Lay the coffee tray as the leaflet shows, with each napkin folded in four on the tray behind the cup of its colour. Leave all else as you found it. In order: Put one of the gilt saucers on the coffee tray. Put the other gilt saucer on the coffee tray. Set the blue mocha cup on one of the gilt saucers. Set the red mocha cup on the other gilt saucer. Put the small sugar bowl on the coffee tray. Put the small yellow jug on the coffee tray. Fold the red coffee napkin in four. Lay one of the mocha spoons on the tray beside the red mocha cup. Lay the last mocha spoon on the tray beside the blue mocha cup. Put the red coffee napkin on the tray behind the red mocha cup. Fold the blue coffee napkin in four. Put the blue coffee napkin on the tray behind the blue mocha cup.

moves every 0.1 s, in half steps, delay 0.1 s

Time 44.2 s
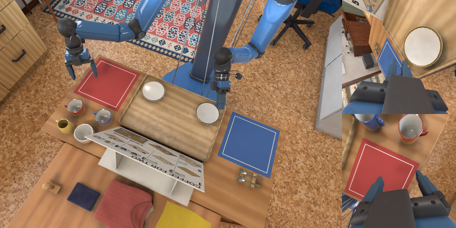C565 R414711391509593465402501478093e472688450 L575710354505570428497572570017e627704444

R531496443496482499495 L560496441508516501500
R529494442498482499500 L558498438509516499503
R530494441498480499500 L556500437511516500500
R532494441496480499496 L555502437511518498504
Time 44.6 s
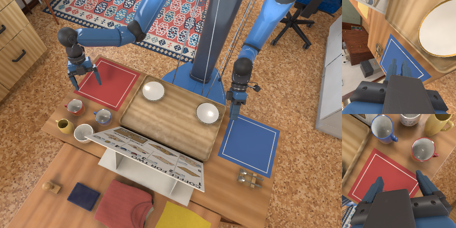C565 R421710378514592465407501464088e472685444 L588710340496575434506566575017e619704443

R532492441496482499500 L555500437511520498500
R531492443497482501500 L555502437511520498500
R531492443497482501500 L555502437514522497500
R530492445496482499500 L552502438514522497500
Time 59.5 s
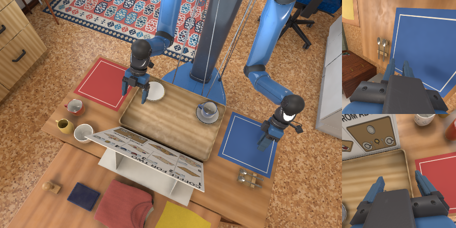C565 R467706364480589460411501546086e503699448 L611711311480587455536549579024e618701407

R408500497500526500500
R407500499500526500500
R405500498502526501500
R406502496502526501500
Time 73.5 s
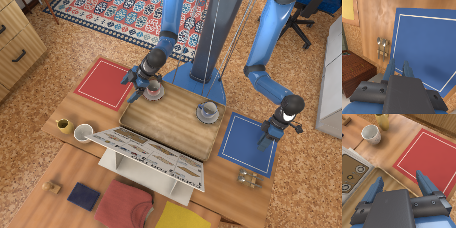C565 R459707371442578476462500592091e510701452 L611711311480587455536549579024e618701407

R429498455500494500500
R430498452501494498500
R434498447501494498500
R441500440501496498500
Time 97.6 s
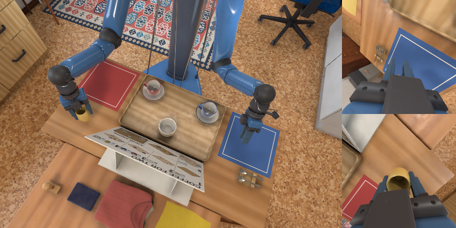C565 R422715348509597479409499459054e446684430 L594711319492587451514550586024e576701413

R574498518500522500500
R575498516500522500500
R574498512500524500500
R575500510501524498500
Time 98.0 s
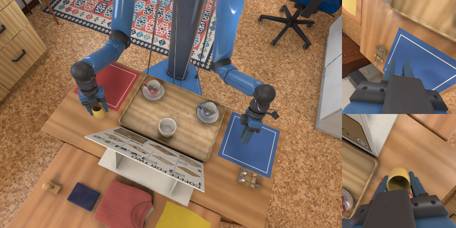C565 R438714352504597478403499476054e455690435 L594711319492587451514550586024e576701413

R575502510501524498500
R575502510500524500500
R573500509500524500500
R573500509500524500500
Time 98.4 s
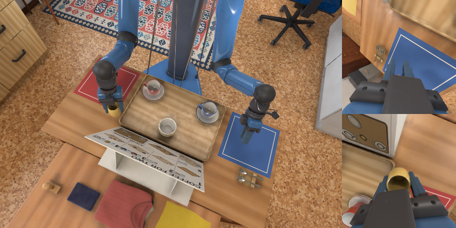C565 R455715354500598478400499495054e463693438 L594711319492587451514550586024e576701413

R573500509500524500500
R575500510501524498500
R575498510501524498500
R573498511500524500500
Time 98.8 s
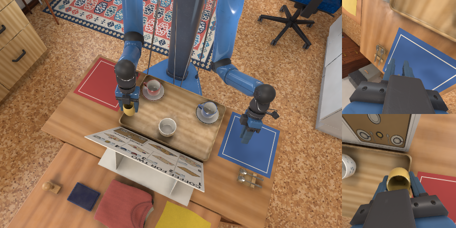C565 R471715356497598478401500514054e470694440 L594711319492587451514550586024e576701413

R570500512500526500500
R566502511500528500500
R565502508500528500500
R561500509498526499500
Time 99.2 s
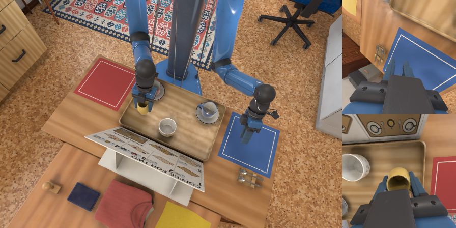C565 R486716358491597479406499534054e477694440 L594711319492587451514550586024e576701413

R558502510499526497500
R556502509501528498500
R554502509500528500500
R554504511500526500500
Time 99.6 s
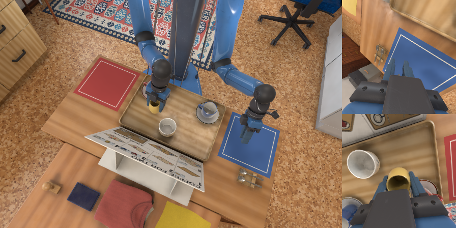C565 R499716360488597481415500553054e483693440 L594711319492587451514550586024e576701413

R557504512500526500500
R559506513500528500500
R561508513501526498500
R557508512501524498500
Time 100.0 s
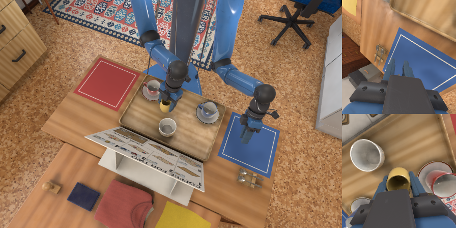C565 R512718362484598484428500570054e490690439 L594711319492587451514550586024e576701413

R549510511500520500500
R539510510500516500500
R531508509500512500500
R520508505
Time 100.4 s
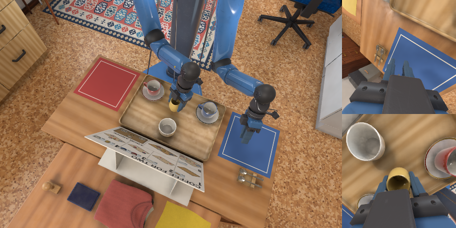C565 R521720364482597487438499579054e494689438 L594711319492587451514550586024e576701413

R509508503
hold
R500502500
hold
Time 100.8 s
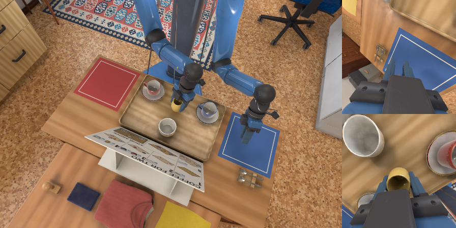C565 R523721365482597487438499579054e495689438 L594711319492587451514550586024e576701413

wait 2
R500500500
R500502500
R500504500
hold
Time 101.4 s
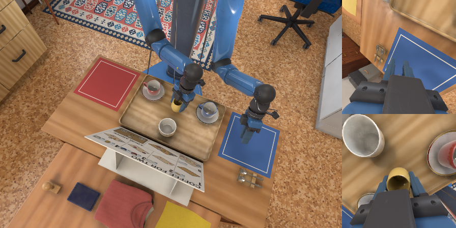C565 R523722364482597487438499579054e495689438 L594711319492587451514550586024e576701413

R499502502498502499500
R499502502
R500502500500500500500
R500502500
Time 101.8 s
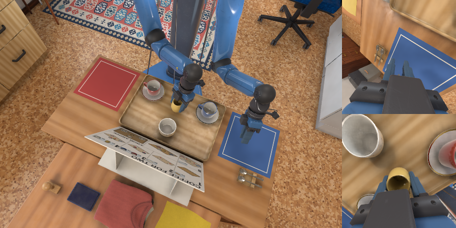C565 R523723365482597486439500579054e495689439 L594711319492587451514550586024e576701413

R500502500
R500502500
hold
R500500500
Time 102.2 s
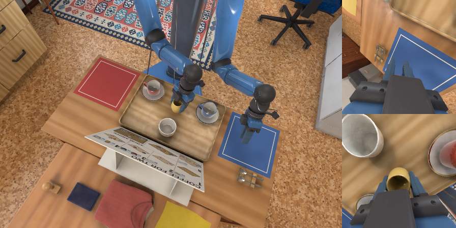C565 R523724364482597486439500579054e495689439 L594711319492587451514550586024e576701413

hold
R499502502
hold
R500498500
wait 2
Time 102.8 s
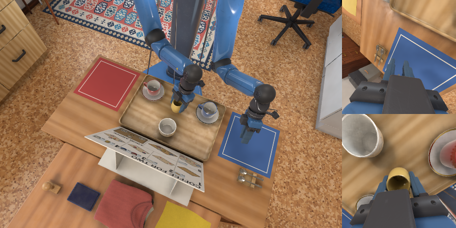C565 R523724364482597487439500579054e495689439 L594711319492587451514550586024e576701413

hold
hold
hold
R499500502
R499502502500500500514
R499502502500500500512
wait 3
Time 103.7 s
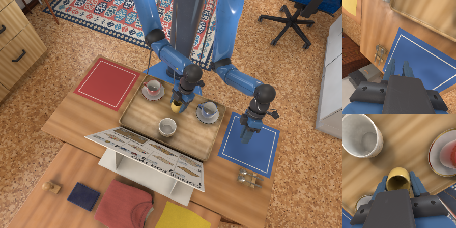C565 R523724365482597487439500579066e494689439 L594711319492587451514550586024e576701413

hold
R500498500500500500510
hold
hold
hold
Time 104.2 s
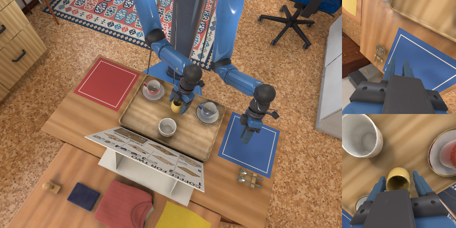C565 R523724365482597487439500579076e494689439 L594711319492587451514550586024e576701413

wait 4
R500496500 L500496500
R500486500e500488500 L500486500e500488500
R500474500e500472500 L500474500e499472502
R500462500e500462500 L500462500e499460502
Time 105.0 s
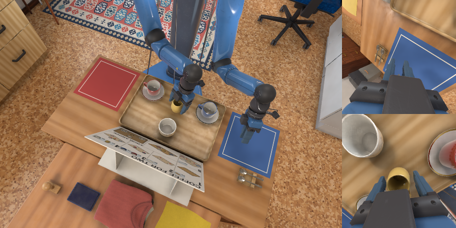C565 R523722365482597487439500579076e495686439 L594709319492587451514550586024e576698413

R499452502e500458500 L499452502e501458498
R499446502e501458498 L499446502e502458494
R500452500e501460498 L500452500e501460496
R500464500e500462500 L500462500e500462500
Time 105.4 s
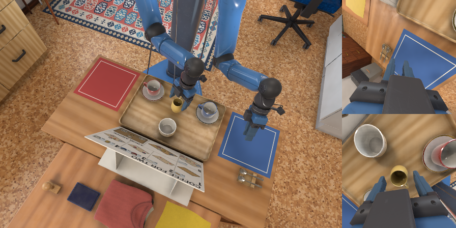C565 R523711365482597486439500579076e495677438 L594698319492587451514550586024e576688412

R500466500e500462500 L500464500e499462502
R500462500e500460500 L500462500e500460500
R500460500e500460500 L500460500e500460500
R500462500e500460500 L500462500e499460502
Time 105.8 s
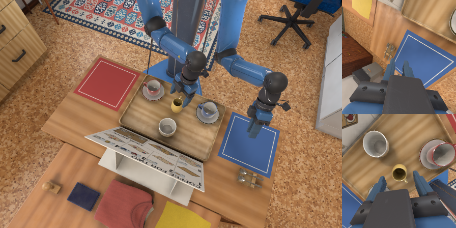C565 R523703365482597487439500579076e495668438 L594690319492587451514550586024e576680412

R500458500e500460500 L500458500e500460500
R500458500e500460500 L500458500e500460500
R500460500e500460500 L500460500e500460500
R499464502e499462502 L499464502e499460504
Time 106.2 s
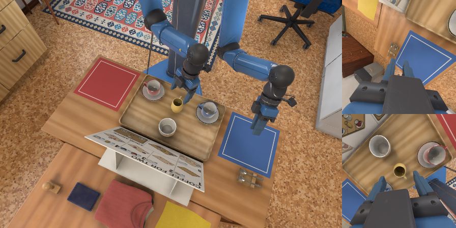C565 R523694364482597487439500579076e495659438 L594681319492587451514550586024e576671412

R499472502e497462503 L499472502e497462508
R500486500 L500486500
L500496500
hold
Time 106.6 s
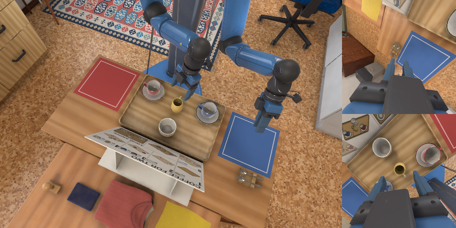C565 R523689365482597487439500579076e494654439 L594676319492587451514550586024e576666413

hold
hold
R497498501500500500503 L497498501500500500504
R488500504500494500500 L487500506500502500500
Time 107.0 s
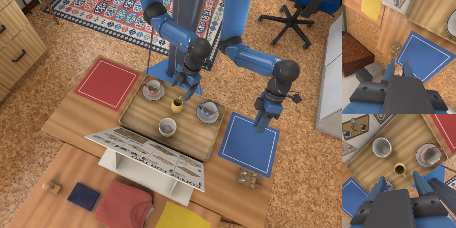C565 R523689364482597487439500579076e494654439 L594676319492587451514550586024e576666413

R474504508497490501500 L474506512500504500503
R459506513497484501500 L457510519500504500500
R445508516497478501493 L443514524500506500500
R434512519495472502500 L430516530503510499500
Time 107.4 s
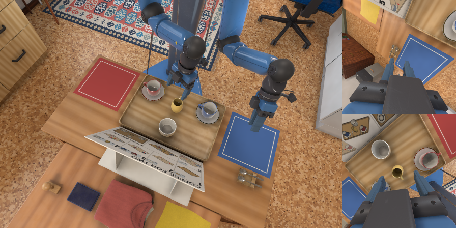C565 R516690367483597484431500573079e489659444 L587678322491587451516550585027e573668418

R424512522494470504491 L420518535503510499505
R420512522494468504500 L416520538502510501500
R422512523496468505500 L416522538502512501507
R424514524497468503500 L416522538500512500500
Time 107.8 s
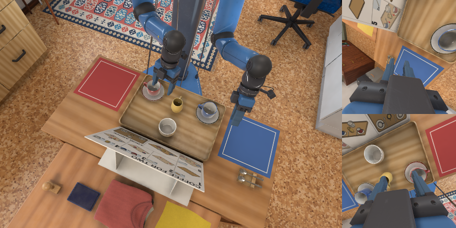C565 R499693371486596476416501554070e479666456 L569682330488588453523548585028e568669428

R424514522497466503497 L417520536500510500503
R426512522499466504507 L417518536502510501500
R427512525501468504500 L417518536504510501500
R429512526501468503500 L417520536504508499500
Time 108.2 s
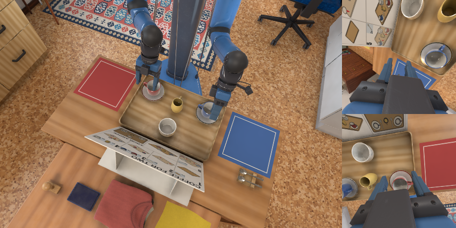C565 R482696377491595471405500531067e472669468 L551687338485588455530547583037e567670437

R431512526501468503497 L417518536503508499504
R431512526503466503507 L416518538504508499500
R435514528505466504500 L417516541504506499500
R437514528505468504500 L417516541507504498500
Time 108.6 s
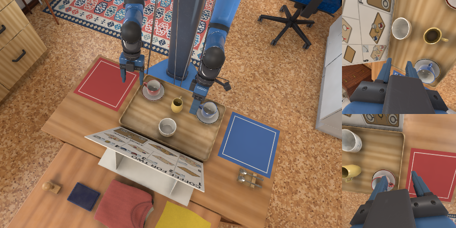C565 R467699383497596471400498505067e469670475 L532691347483590459535545582041e568670440

R437512528505468504504 L417516541507504498504
R439512529508468503500 L417514541507502498500
R440510530508468503500 L419512541509500499503
R439510529508468503500 L419514541510500497500
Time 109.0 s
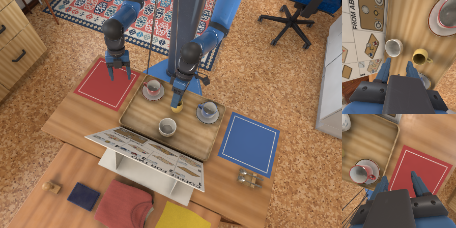C565 R453701389502597475402497480061e468670478 L514695356485592463537540584048e566670437

R439510529509468505500 L419516543510502497500
R439510529509468505500 L419516543510502497500
R440512532508468503497 L417514541510500497504
R440512530508468503500 L419514541510500497500
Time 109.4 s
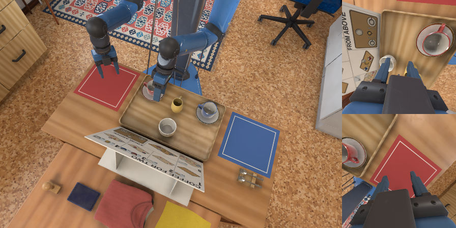C565 R440704396505598482410496457058e466670477 L496698366488594470538533586052e559669432

R439512529509468503500 L421514544510500497500
R439512529509468505500 L421516544510500497500
R441512528507466505500 L421516544510502497504
R446516525507466505500 L422518544511502498500
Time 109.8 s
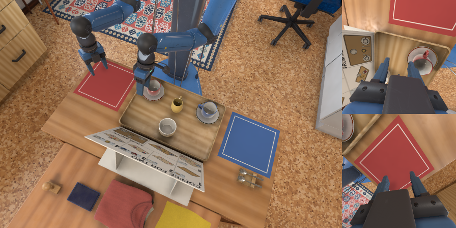C565 R426707402506599489424498435058e463669474 L478702375491597476539526588056e548667428

R451520525507468505503 L424526545514500497500
R458528523508468507500 L431540543517500493500
R468536518508470507500 L438552542520500492500
R478540513506472508500 L450558537520500492500
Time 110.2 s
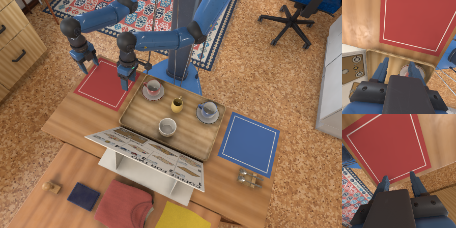C565 R416712408505600496443500418058e461669472 L462709385495599487540514591056e535663425

R486542510504474508495 L466560530519500494500
R491544507504480508500 L480554520514500497500
R496544505502488505500 L488546510509500499500
R499536502501494503505 L494536504504500499500
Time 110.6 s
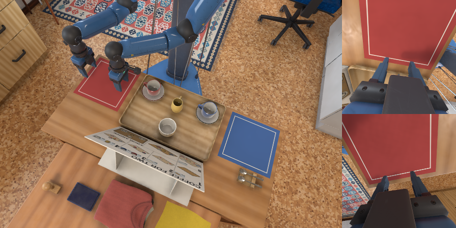C565 R413722410500600500458500409060e461669473 L455722391500600499540501591056e528660422

R502526501 L500526500
R500514500 L502512501
hold
hold
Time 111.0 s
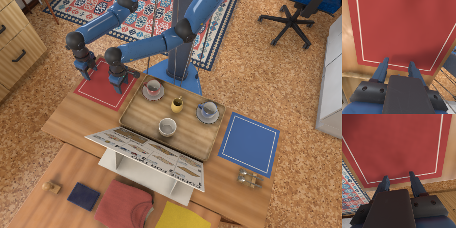C565 R413727410500600501459500409056e461669473 L455727391501600500540499591056e528659422

hold
hold
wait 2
R502500501 L500502500
R502502501 L500504500
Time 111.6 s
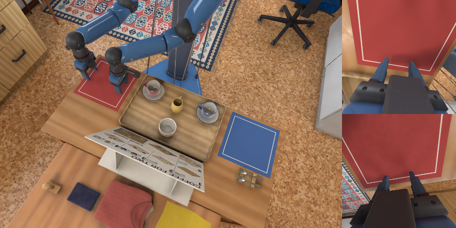C565 R413727410500600500459500409056e461669473 L455727391500600500540500591056e528659422

R501504498 L500504500
R501506498 L500506500
R500506500 L500508500
R502508501 L500508500
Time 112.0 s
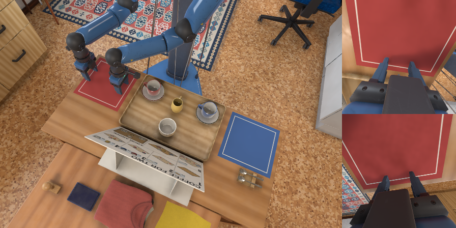C565 R413728410500600500459500409056e461669473 L455729391500600500540500591056e528659422

R502506501 L499506502
R500504500 L499504502
R500504500 L500502500
L500502500
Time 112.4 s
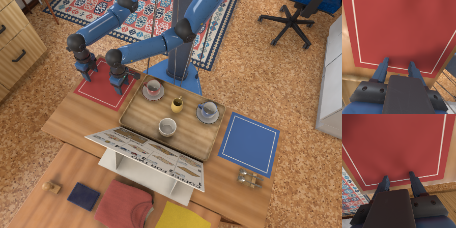C565 R413730410500600500459500409056e461669473 L455730391501600500540500591056e527659422

hold
hold
hold
R500502500 L500500500
R500504500 L500504500
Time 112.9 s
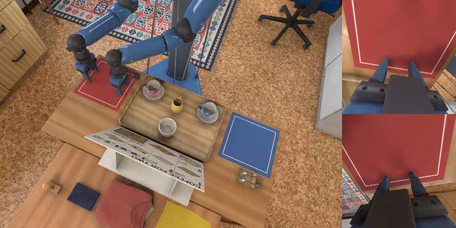C565 R413730410500600500459500409056e461669473 L455730391500600500540500591056e527659422

R500504500 L500506500
R500504500 L500506500
R501506503
L500506500
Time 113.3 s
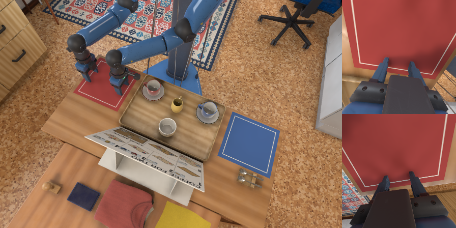C565 R413731410499600500459500409056e461669473 L455730391500600500540500591056e527659422

hold
R500506500
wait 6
R500506500500500500495 L502508501500500500495
hold
R499506502500500500494 L500506500
hold
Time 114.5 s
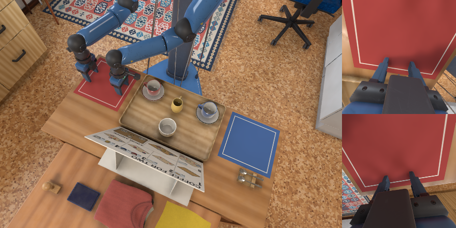C565 R413731410499600500459500409056e461669473 L454730391500600500540500591056e527659422

hold
L502506501
hold
hold
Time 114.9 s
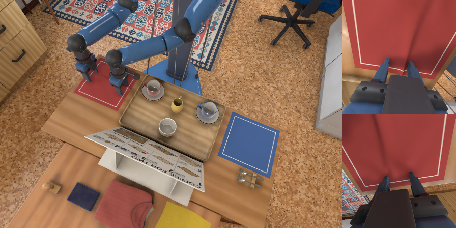C565 R413731410499600500459500409050e461669473 L454730391500600500540500591051e527659422

L502508501
hold
R500508500500500500496 L502506501500500500495
R500506500
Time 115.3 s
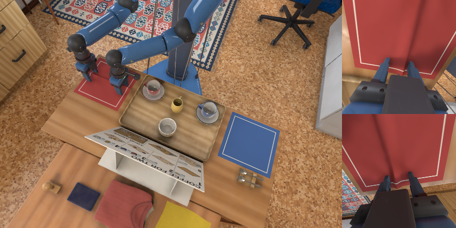C565 R413731410499600500459500409047e461669473 L454730391500600500540500591051e527659422

hold
L502508501
hold
hold
L500506500
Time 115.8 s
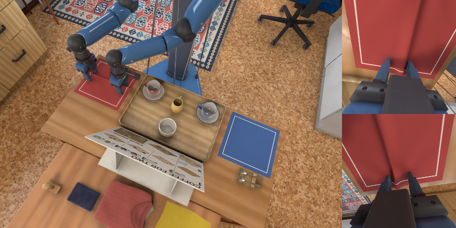C565 R413731410499600500459500409046e461669473 L454730391500600500540500591046e527659422

hold
R500508500500500500495 L502506501500500500495
R500506500 L502508501
hold
hold
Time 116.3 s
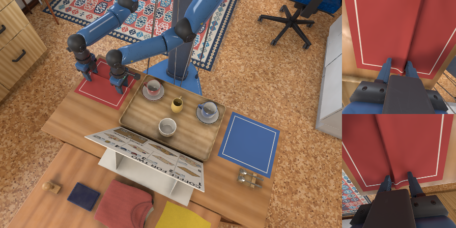C565 R413731410499600500459500409042e461669473 L454730392500600500540500591041e527659422

L503506499
hold
R500506500500500500495 L500506500500500500496
hold
L502508501500502500496
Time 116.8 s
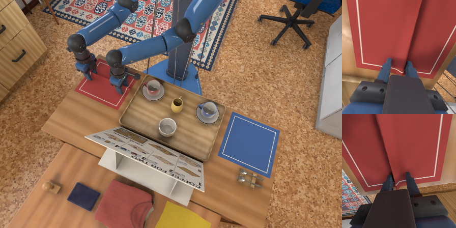C565 R413731410499600500459500409037e461669473 L454730391500600500540500591041e527659422

hold
hold
R500508500 L503506499
R500508500500500500495 L503506499501500498495
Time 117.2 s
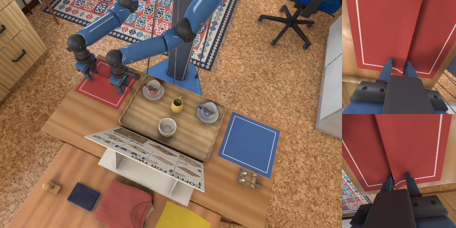C565 R413731410499600500459500409037e461669473 L455730392500600500541500591037e527659422

R500506500
L500508500
hold
hold
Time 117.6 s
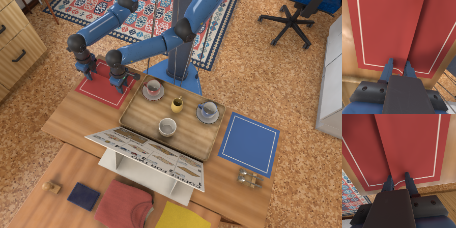C565 R413731410499600500459500409032e461669473 L455730391500600500541500591032e527659422

L502506501
R500506500501500498495 L502506501500500500495
hold
hold
L500508500
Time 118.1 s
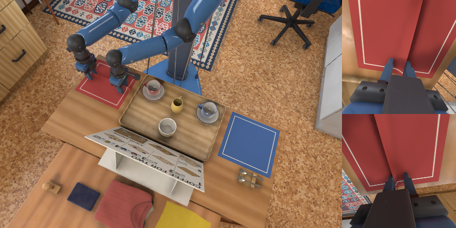C565 R413731410500600500459500409027e461669473 L455730391500600500541500591032e527659422

hold
hold
R502508501500500500495 L502506501500500500495
hold
